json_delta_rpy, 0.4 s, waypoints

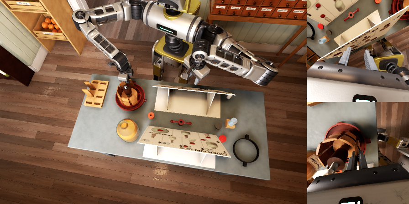R 362 -130 991, 0 0 -100, -94 -35 0, 8. L 280 235 1182, 0 1 -100, -38 -93 -1, 40. Base. Camera 716 323 1922, -30 -24 -92, -50 86 -7

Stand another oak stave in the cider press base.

{"right": {"position": {"x": 0.0, "y": 0.1, "z": -6.7}, "grip": 0.00}, "left": {"position": {"x": 0.0, "y": -0.1, "z": 0.0}}, "base": {"forward": -0.1, "left": 0.0, "turn_left": 0.0}}
